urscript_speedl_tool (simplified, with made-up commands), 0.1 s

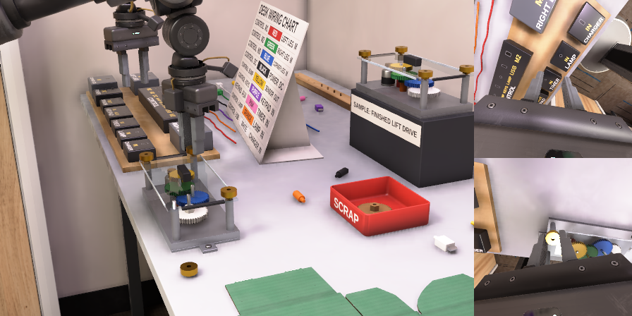R -96 383 1109, 0 100 0, 66 0 -76, 24. L -240 319 1390, 0 100 0, -81 0 -59, 35. Base. Camera 1272, -1 35 94, 100 3 0

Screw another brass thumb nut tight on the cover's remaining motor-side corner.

right: speedl(in_tool([0.003, -0.004, 0.000, -0.02, 0.01, 0.02]), a=5)
right: rq_move(166)
left: speedl(in_tool([0.000, 0.000, 0.000, 0.00, 0.00, 0.00]), a=5)
left: rq_move(174)
set_base([0.000, 0.000, 0.00])
